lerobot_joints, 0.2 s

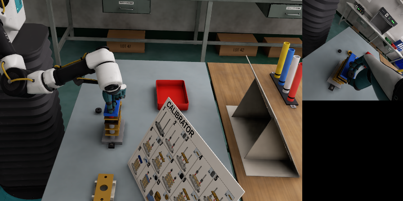R joints 29 43 85 81 -108 -74, 447 -391 967, 1 1 -100, 9 100 1, 18, tips 15 29 124, 25 63 126, 6 62 125, -11 43 56, -22 42 51. Torso joints 400. Base. Camera 498 -1347 1683, 8 81 -58, 100 -8 3
{"j1.pos": 28.7, "j2.pos": 43.2, "j3.pos": 85.4, "j4.pos": 81.2, "j5.pos": -108.3, "j6.pos": -73.8, "grip.pos": 19, "thumb_x.pos": 14.8, "thumb_y.pos": 29.0, "thumb_z.pos": 124.2, "index_x.pos": 24.8, "index_y.pos": 62.5, "index_z.pos": 126.1, "middle_x.pos": 6.2, "middle_y.pos": 62.4, "middle_z.pos": 125.3, "ring_x.pos": -10.5, "ring_y.pos": 42.7, "ring_z.pos": 55.8, "little_x.pos": -21.9, "little_y.pos": 41.6, "little_z.pos": 51.0, "t1.pos": 400.3, "forward.pos": 0.0, "left.pos": 0.0, "turn_left.pos": 0.0}

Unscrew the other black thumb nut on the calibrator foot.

{"j1.pos": 25.6, "j2.pos": 45.7, "j3.pos": 88.8, "j4.pos": 82.4, "j5.pos": -102.9, "j6.pos": -67.2, "grip.pos": 5, "thumb_x.pos": 15.3, "thumb_y.pos": 32.0, "thumb_z.pos": 123.7, "index_x.pos": 24.3, "index_y.pos": 60.6, "index_z.pos": 125.6, "middle_x.pos": 6.2, "middle_y.pos": 60.9, "middle_z.pos": 124.8, "ring_x.pos": -10.7, "ring_y.pos": 43.0, "ring_z.pos": 55.4, "little_x.pos": -21.1, "little_y.pos": 40.8, "little_z.pos": 51.9, "t1.pos": 400.4, "forward.pos": 0.0, "left.pos": 0.0, "turn_left.pos": 0.0}
